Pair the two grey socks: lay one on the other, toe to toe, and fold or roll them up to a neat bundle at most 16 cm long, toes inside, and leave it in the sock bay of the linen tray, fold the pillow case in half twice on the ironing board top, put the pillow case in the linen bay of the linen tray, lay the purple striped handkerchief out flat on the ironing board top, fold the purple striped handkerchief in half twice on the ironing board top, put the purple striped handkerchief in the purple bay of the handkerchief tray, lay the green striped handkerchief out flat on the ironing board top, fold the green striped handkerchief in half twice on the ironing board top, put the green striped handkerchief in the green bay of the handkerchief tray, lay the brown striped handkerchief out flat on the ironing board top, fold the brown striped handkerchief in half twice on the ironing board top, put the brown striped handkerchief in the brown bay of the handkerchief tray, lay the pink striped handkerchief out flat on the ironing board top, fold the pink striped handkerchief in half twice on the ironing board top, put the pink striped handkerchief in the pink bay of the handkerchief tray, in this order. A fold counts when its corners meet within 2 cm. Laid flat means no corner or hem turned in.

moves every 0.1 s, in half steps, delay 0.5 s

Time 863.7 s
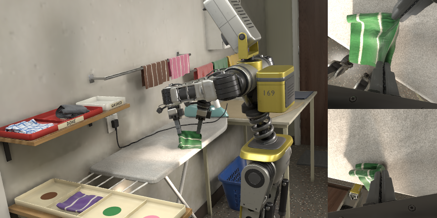C514 R505645707514595473522524595002e567585741 L528645701474597499519506598002e500581644

R500500500496502500500 L502500499496502500500
R501500502492502502500 L502500499494502501500
R503502501490502503500 L503500498492502502500
R503500498487502505500 L502500496490502503500
R503500498484502505500 L502500496490502506500
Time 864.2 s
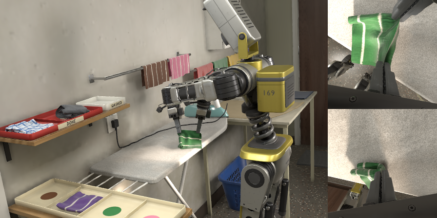C514 R505645707514595472522524595002e567584742 L528644701474597499519506598002e500581644

R504502500486502504500 L502502496489502504500
R503502498486502504500 L502502496489502504500
R502500499484504505500 L502502496490504503500
R503500501484504505500 L502502496490504503500
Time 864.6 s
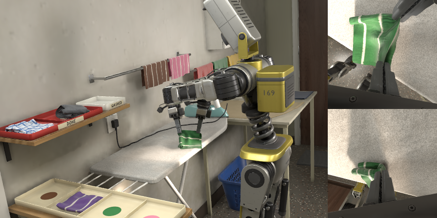C514 R506645707512593466523530592002e569586743 L529644700473596494521512597002e502581646

R504500500487502505500 L502502496490502503500
R504502500487502505500 L503504498490502506500
R502502499484502505500 L502504499490502506500
R502504499484502505500 L501504497490502503500
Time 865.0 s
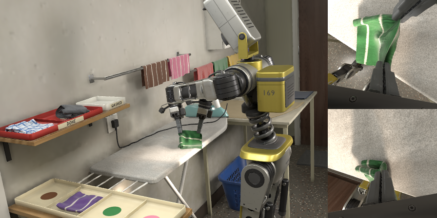C514 R507645706508589456523541588002e573589745 L529645699469594487522520595002e506581648

R502504499487502505500 L501502497490502503500
R503502498487502505500 L501502497490502506500
R503502498485502506500 L502504496491504505500
R502502499489502504500 L501504497492502502500
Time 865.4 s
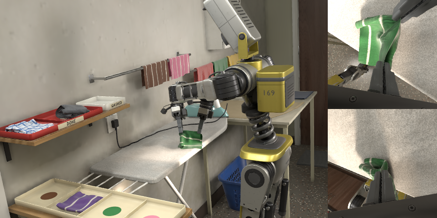C514 R507645706504584446523552582002e577591746 L530645699466592480523528593002e509581651

R500504500492502502500 L500502500494502501500
L500502500
hold
hold
